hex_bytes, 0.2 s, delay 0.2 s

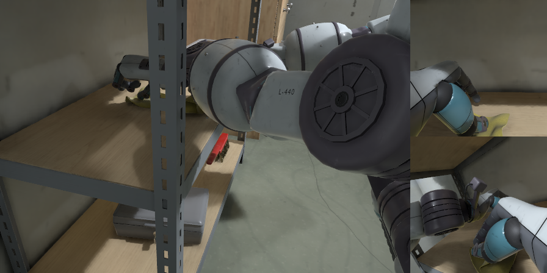R 2 259 717, -23 46 -86, -95 -30 10, 0, tips 21 47 154, 25 67 156, 9 56 78. L -184 275 796, -37 74 56, 91 40 7, 19, tips 21 -31 153, 23 -85 154, 9 -54 93. Camera 757, 2 45 89, 100 -4 0

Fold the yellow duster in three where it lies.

8297E98087BF858860FFF800800800800800800800800800800800800800800800D14800800800800800800800800800
